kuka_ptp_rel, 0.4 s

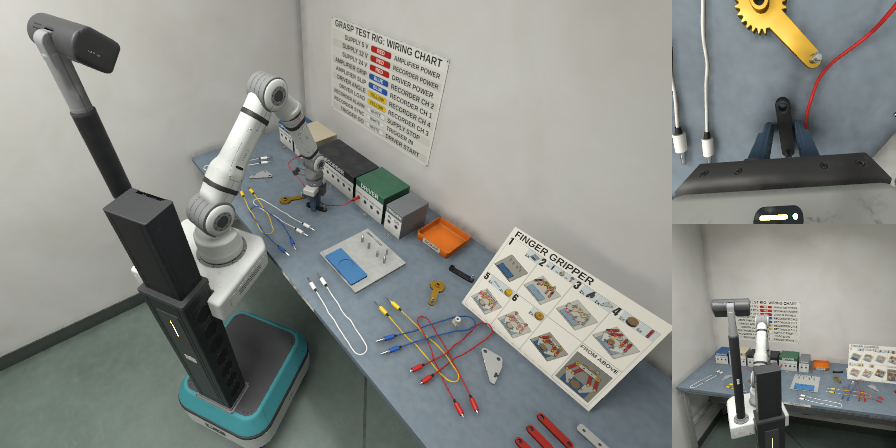R joints 18 37 120 0 23 73, 490 -138 15, 0 0 -100, 100 -2 0, 31. Torso joints 519. Base. Camera -568 -684 1015, 67 29 -68, 40 -92 1

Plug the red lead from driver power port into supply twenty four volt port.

PTP_REL {A1 -0.02, A2 -0.01, A3 -0.08, A4 -0.03, A5 0.17, A6 0.04}
GRIP(0.0)
